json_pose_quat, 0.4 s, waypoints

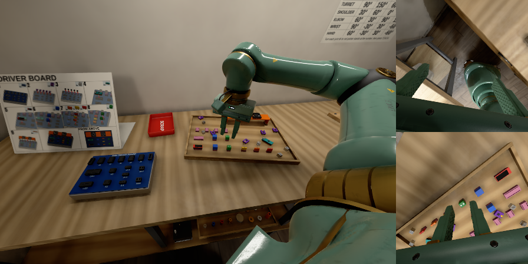R 388 -342 125, -1 1 -100, 91 41 0, 28. L 451 359 237, 0 0 -100, 0 -100 0, 110. Base. Head -38 40. Camera 182 -52 413, 61 -47 -64, -61 -79 0
{"right": {"position": [0.388, -0.342, 0.125], "rotation": [0.006, -0.545, -0.839, -0.004], "gripper": 0.028}, "left": {"position": [0.451, 0.359, 0.237], "rotation": [0.001, 1.000, 0.001, 0.000], "gripper": 0.110}, "base": [0.000, 0.000, 0.000], "head": [-0.657, 0.696]}

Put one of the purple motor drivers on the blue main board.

{"right": {"position": [0.380, -0.464, 0.041], "rotation": [0.000, -0.711, -0.704, 0.000]}, "left": {"position": [0.452, 0.359, 0.237], "rotation": [0.000, 1.000, 0.001, 0.000]}}
